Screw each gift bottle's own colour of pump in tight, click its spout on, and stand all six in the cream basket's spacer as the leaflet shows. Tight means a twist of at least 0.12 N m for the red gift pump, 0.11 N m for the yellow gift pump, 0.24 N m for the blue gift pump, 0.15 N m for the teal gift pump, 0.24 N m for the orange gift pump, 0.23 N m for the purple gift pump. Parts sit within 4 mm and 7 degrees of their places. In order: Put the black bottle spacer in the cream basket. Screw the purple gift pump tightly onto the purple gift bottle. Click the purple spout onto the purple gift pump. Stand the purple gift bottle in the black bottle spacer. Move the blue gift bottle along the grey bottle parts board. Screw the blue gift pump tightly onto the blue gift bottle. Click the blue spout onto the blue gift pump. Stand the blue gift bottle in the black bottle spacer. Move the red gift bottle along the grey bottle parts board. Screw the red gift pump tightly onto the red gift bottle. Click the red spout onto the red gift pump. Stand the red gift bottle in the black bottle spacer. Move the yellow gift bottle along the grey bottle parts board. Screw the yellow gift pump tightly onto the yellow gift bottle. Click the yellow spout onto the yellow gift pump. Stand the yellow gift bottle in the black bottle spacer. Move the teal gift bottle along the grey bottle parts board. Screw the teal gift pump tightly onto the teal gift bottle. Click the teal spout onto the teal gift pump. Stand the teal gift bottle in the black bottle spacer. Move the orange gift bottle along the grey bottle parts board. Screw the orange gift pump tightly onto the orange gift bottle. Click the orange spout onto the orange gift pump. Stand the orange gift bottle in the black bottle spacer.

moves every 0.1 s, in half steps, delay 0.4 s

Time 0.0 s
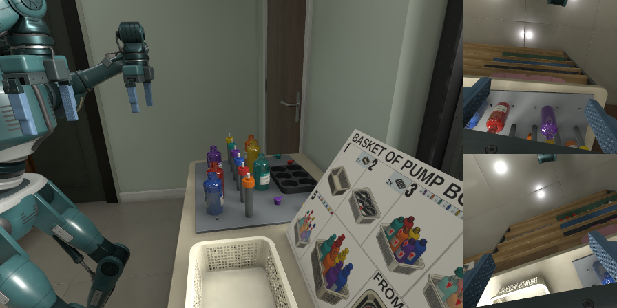C520 R407533377499600501506499600110e375511317 L425538459500600500505500600110e402498529

hold
B503502501
B510508503
B521516506
B530524508
B537529510
B541532511
B541532512
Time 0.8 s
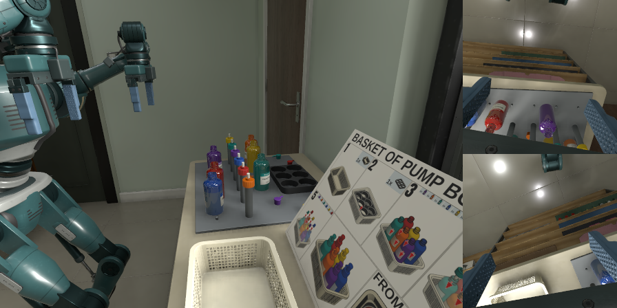C520 R410533379500600501506499600110e377511319 L427538461500600500505500600110e403498530

B537530511
B532526509
B525519507
B516512505
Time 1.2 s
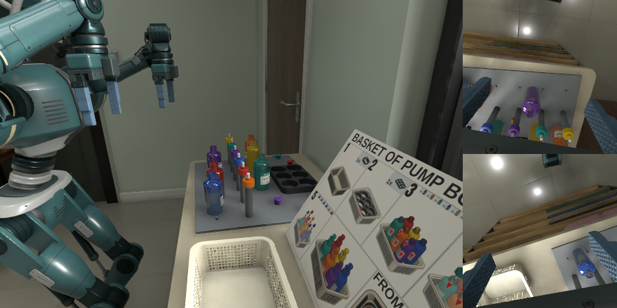C520 R429533393499600501503499600110e396511331 L443538476500600500502500600110e416497543

hold
hold
B500500500
B502501500
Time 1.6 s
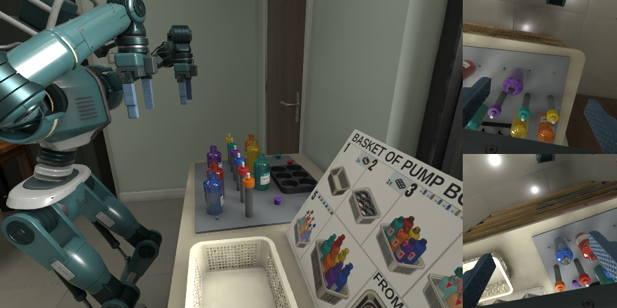C520 R444533406499600500500500600110e414511344 L456538489500600500499500600110e428498557

B503502501
B504503501
B505504501
B505504501
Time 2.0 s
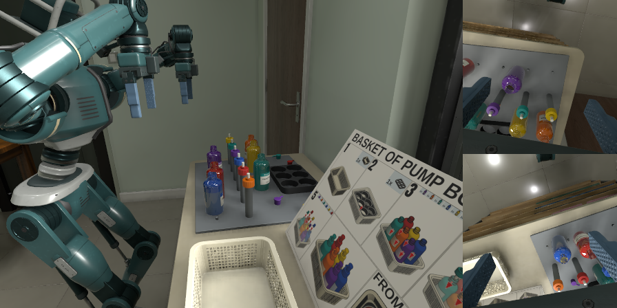C520 R444533406500600501500499600110e416511345 L456538489500600500499500600110e429498558

B505504502
B506505502
B507505502
B507505502
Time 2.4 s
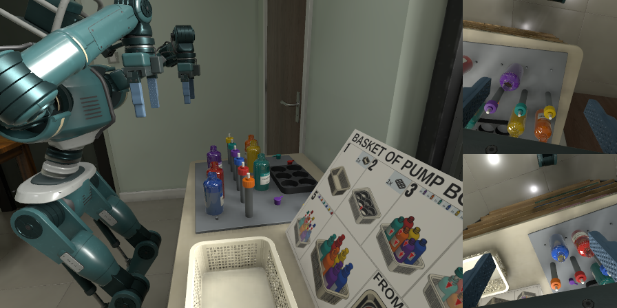C520 R446533408499600501500499600110e417511346 L458538491500600500499500600110e430498559

B507506502
B508506502
B508506502
B508506502
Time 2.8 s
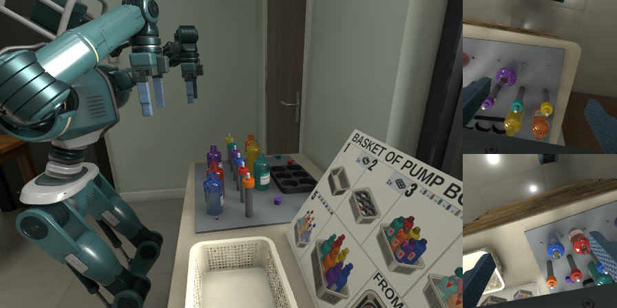C520 R449533410499600501499499600110e421511348 L461538493500600500498500600110e432498562

B509507502
B509507503
B509507503
B508507502
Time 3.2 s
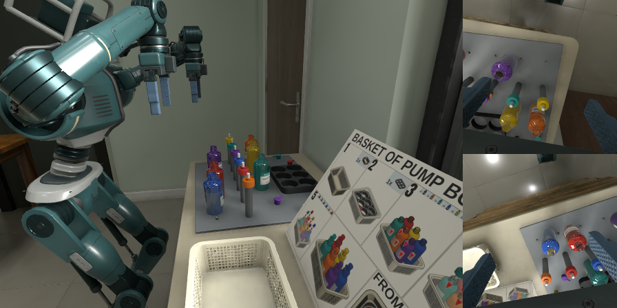C520 R452533413499600501499499600110e424511351 L464538497500600500498500600110e435498564

B508507502
B508506502
B509506503
B508506503
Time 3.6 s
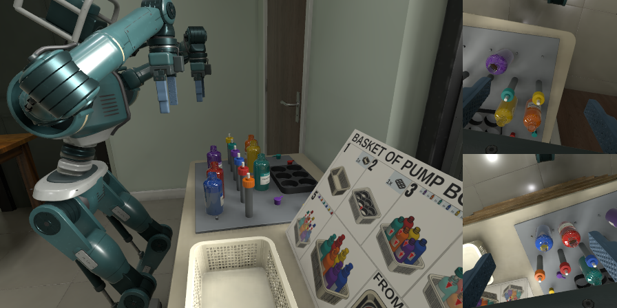C520 R457533417499600501498499600110e429511355 L467538500500600500497500600110e438498568

B508506502
B507506502
B507505502
B506505502
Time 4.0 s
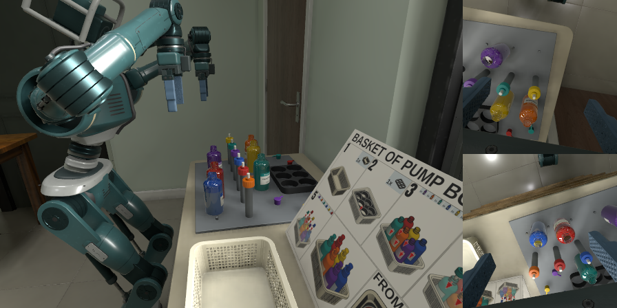C520 R460533420499600501497499600110e433511358 L470538504500600500496500600110e441498571

B506504501
B505504501
B504503501
B503503501
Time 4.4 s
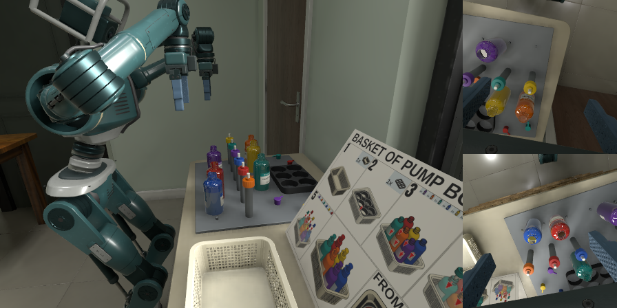C520 R464533424499600501496499600110e437511361 L473538507500600500496500600110e443498574

B503503501
B503502501
hold
hold
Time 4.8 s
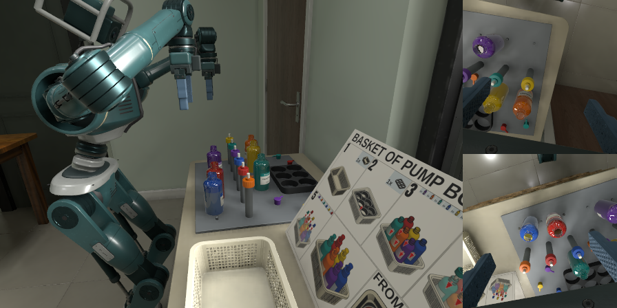C520 R466533425499600501496499600110e440511363 L475538509500600500495500600110e445498576

hold
hold
hold
hold
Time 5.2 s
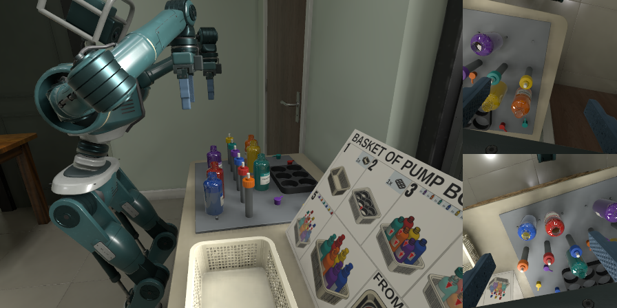C520 R467533426499600501496499600110e441511364 L476538510500600500495500600110e446498577

hold
hold
hold
hold
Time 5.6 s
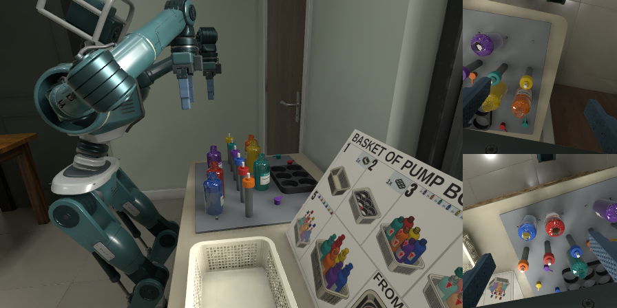C520 R467533426499600501496499600110e441511364 L476538510500600500495500600110e446498577

hold
hold
hold
hold
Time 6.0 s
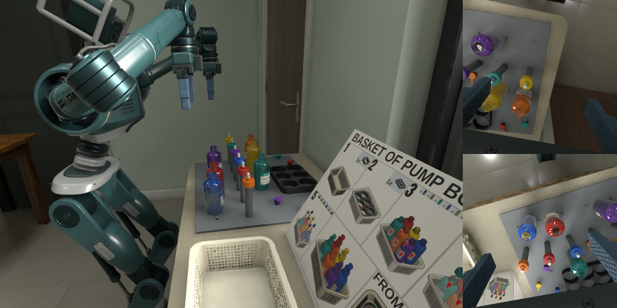C520 R467533426499600501496499600110e441511364 L476538510500600500495500600110e446498577

hold
hold
hold
hold
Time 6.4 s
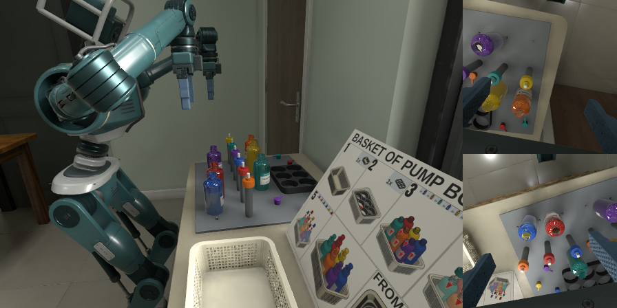C520 R467533426499600501496499600110e441511364 L476538510500600500495500600110e446498577

hold
hold
B500500501
B500499508
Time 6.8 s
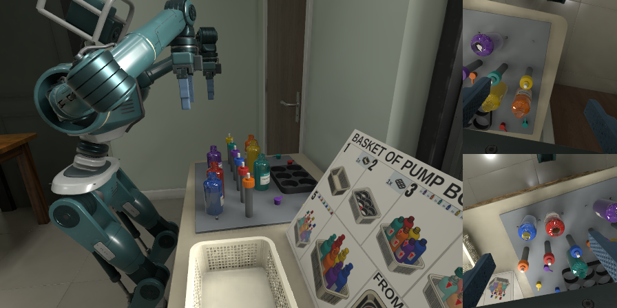C520 R467533426499600501496499600110e441511364 L476538510500600500495500600110e446498577

B500499521
B500498536
B499497549
B499496560
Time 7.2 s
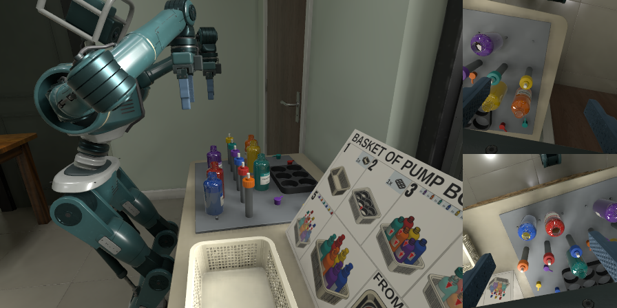C520 R467533427499600501496499600110e441511364 L476538510500600500495500600110e446498577

B499496567
B500495572
B500495575
B499495573
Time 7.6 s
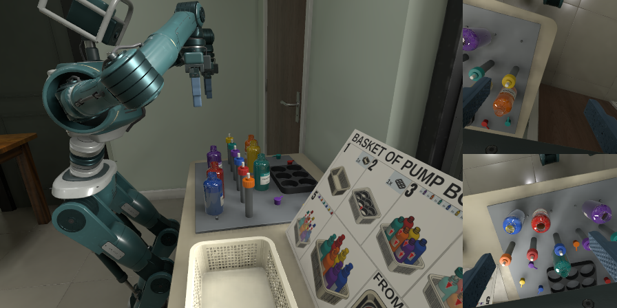C520 R471533435499600501486499599110e452511370 L472538519500600500485500599110e436498583

B499496569
B499496563
B500497554
B500497541
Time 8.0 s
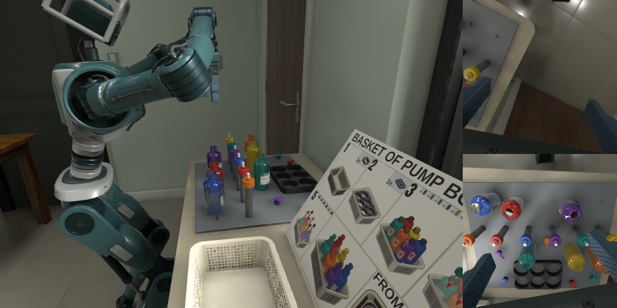C520 R479533456499600500463499593110e473511386 L460538538500600500462500593110e413498591

B500498529
B500499515
hold
hold
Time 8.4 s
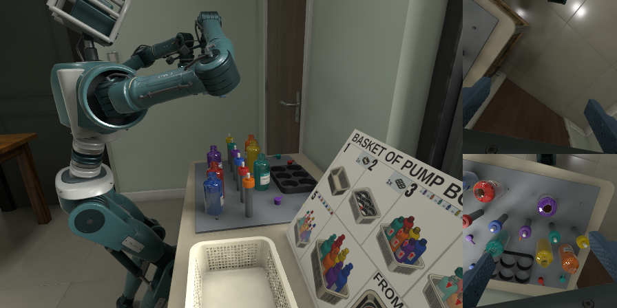C520 R481533471499600500449499586110e488511404 L449538549500600500448500585110e390498594

hold
hold
R506502499500504500460 L505512488493500499474
R513506498500510500460e495494489 L511528477487500497500
